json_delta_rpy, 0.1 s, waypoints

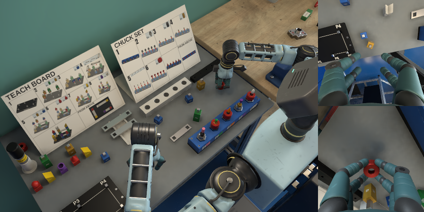R 467 -241 38, 1 0 -100, -75 66 -1, 11, tips 19 -12 131, 19 16 130, -19 15 131, -19 -14 131. L 309 328 190, 0 0 -100, -22 -98 0, 44, tips 18 30 131, 19 -30 131, -19 -31 131, -19 30 131. Base. Camera -25 554 1119, 44 -37 -82, -64 -77 0

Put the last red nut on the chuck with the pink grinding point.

{"right": {"position": {"x": 18.7, "y": 8.9, "z": 40.3}, "rotation": {"roll": 0.0, "pitch": 0.1, "yaw": 11.0}, "grip": 0.01, "thumb": {"thumb_x": -0.7, "thumb_y": 8.3, "thumb_z": -3.2}, "index": {"index_x": 0.0, "index_y": -10.7, "index_z": -4.0}, "middle": {"middle_x": 0.0, "middle_y": -12.7, "middle_z": -4.5}, "ring": {"ring_x": 0.0, "ring_y": 10.5, "ring_z": -4.1}}, "left": {"position": {"x": -1.0, "y": -0.2, "z": -0.5}, "thumb": {"thumb_x": 0.3, "thumb_y": 0.8, "thumb_z": -0.2}, "index": {"index_x": 0.0, "index_y": 0.0, "index_z": -0.4}, "middle": {"middle_x": 0.0, "middle_y": -0.2, "middle_z": -0.1}, "ring": {"ring_x": 0.0, "ring_y": 0.0, "ring_z": -0.1}}, "base": {"forward": 0.0, "left": -0.3, "turn_left": 0.0}}
